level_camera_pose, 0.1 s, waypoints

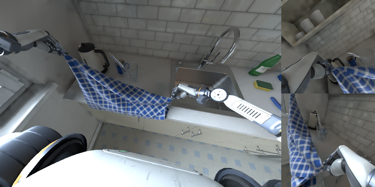R 195 489 284, -42 91 -1, -43 -18 88, 0, tips 13 38 125, 24 44 123, 4 48 125, -13 47 122, -28 49 109. L -348 256 371, 16 92 35, -19 38 -91, 0, tips 15 -47 124, 28 -50 126, 3 -49 126, -13 -47 122, -28 -49 109. Head 11 58. Camera 1517, 0 85 53, 100 0 0
R549622321458591499457482588000t500500500i500500500m500500500r500500500l500500500 L413564343516592535481538409000t500500500i500500500m500500500r500500500l500500500 E500500

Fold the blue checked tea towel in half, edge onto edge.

R549626324461592502456479587000t504524490i495491496m500493496 L414565344516592535483538409000t503476489i491516493m502509495r500499500 E500499
